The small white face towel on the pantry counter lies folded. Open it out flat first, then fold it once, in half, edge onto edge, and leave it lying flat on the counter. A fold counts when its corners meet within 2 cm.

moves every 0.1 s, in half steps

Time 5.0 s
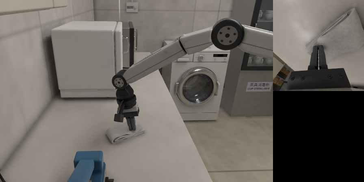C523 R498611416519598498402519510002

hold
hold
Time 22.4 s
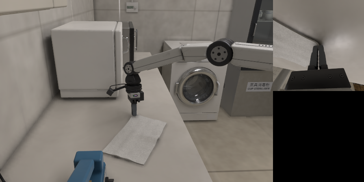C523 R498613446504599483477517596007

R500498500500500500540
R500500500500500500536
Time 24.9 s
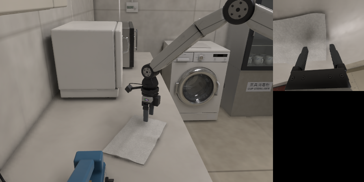C523 R513612438499600497538503592054

R500532500
R500518500
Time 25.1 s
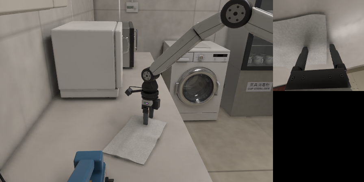C523 R513615438499600497538503592054

hold
hold
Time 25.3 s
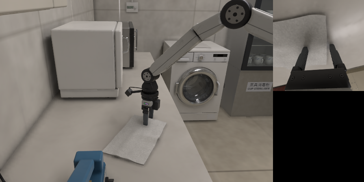C523 R513615438499600497538503592054

R500502500500500500493
R500504500
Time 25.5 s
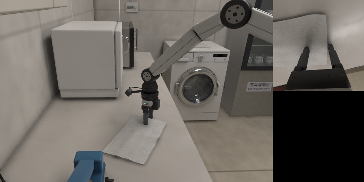C523 R513615438499600497538504592047

R500504500500500500493
hold
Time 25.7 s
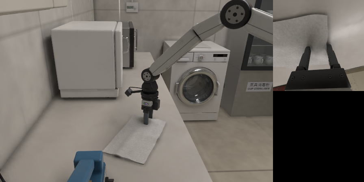C523 R513615438498600496538504592040

R502504501500500500493
hold
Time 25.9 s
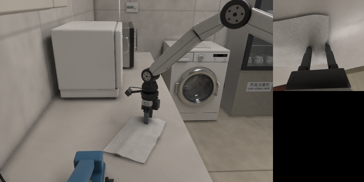C523 R513615438498600496538504592033

R502504501501500498493
hold
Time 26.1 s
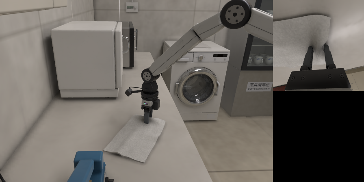C523 R513615438499600496538504592027

R503504499501500498493
hold
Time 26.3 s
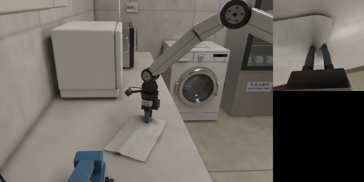C523 R513615438499600496538504592020

R503504499500500500493
hold
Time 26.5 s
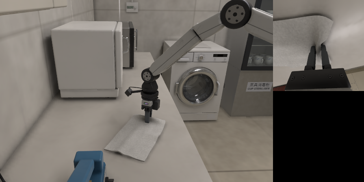C523 R513615438498600496538504592013

R502504501500500500495
hold
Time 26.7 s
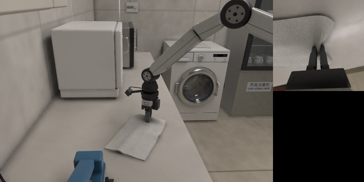C523 R513615438498600496538504592007

R502506501501500498497
hold
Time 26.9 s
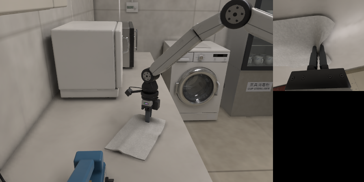C523 R513615438499600496538504592005

hold
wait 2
R500486496503500499507
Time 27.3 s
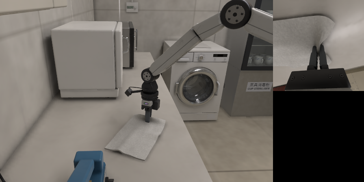C523 R513615438499600497538504592005

R499466490505500498500
R492448482509500496500
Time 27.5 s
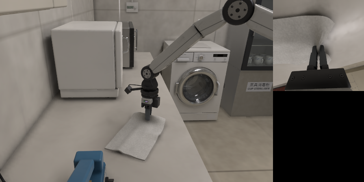C523 R513610436499600499538501592005

R487440473512500495500
R482440458514500494500
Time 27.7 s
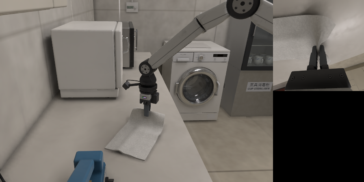C523 R511604433501600504538496592005

R478448447515500492500
R474462438515500492500
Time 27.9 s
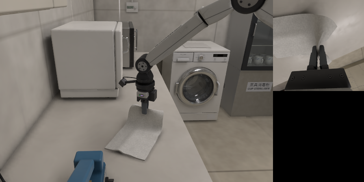C523 R509599427504599510538490592005

R472478435517500493500
R469494431517500493500
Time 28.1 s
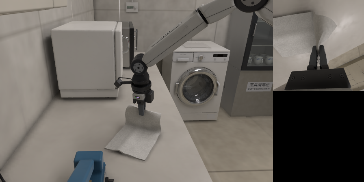C523 R506597420506599516538483591005

R468508428514500494500
R470522429512500495500
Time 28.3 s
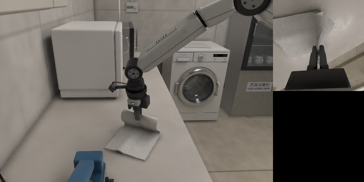C523 R502598412508597521537478590005

R473532433509500496500
R472542437
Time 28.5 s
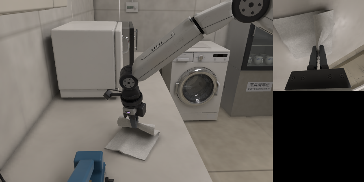C523 R499602406510597524537475589005

R476548444
R479544455
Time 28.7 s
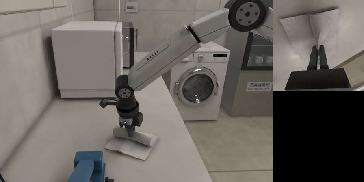C523 R497607400510597524537474589005

R484534466
R493520480
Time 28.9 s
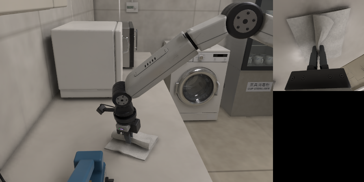C523 R496610397510597523537475589005

hold
hold
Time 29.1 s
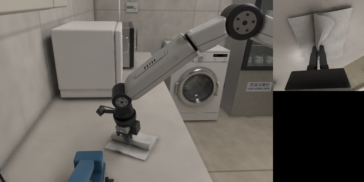C523 R496611396510597523537475589005

hold
hold
hold
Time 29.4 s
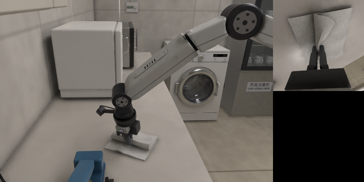C523 R496611396510597523537475589005

R492496485497500501540
R486492467494500503540
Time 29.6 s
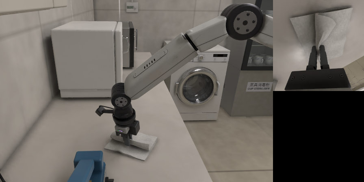C523 R495610394509597522537476590018

R483484457491500504540
R482470454486500506521
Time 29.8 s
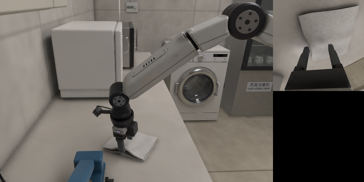C523 R493609391508598520537479590047

R489442458483500507500
R503418465480500507500
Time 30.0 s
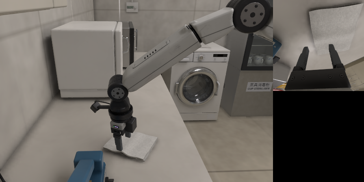C523 R492601385505599512538487592050

R535410473483500507500
R569418482488500505500
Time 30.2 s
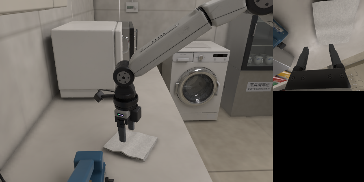C523 R497592383502600506538494592050

R587422486492500502500
R591426488492500502500
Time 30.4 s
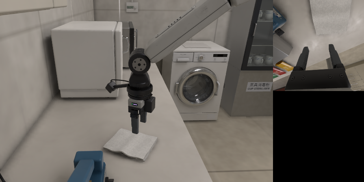C523 R506584381501600503538497592050

R584432488494500503500
R571444491495500502500
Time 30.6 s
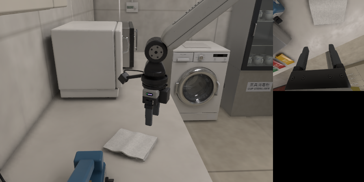C523 R515577380499600501538499592050

R542466493
hold
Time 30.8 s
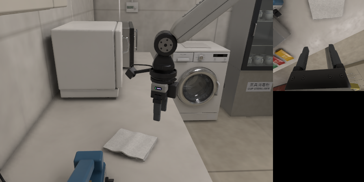C523 R518574380500600500538500593050

R502500501
hold
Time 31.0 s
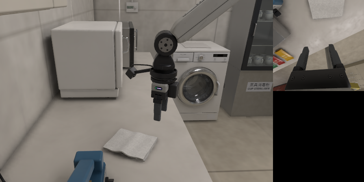C523 R518574380500600500538500593050

hold
hold
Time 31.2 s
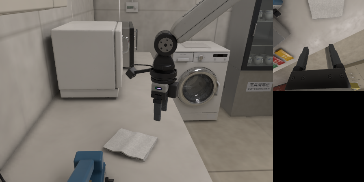C523 R518574380500600500538500593050

hold
hold
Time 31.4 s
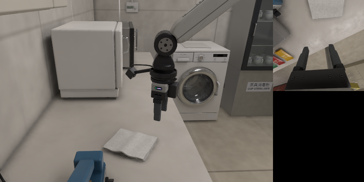C523 R518574380500600500538500593050

hold
hold
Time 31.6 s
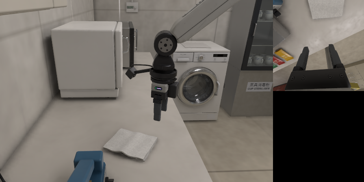C523 R518574380500600500538500593050

hold
hold
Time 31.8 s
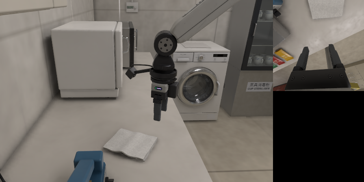C523 R518574380500600500538500593050

done
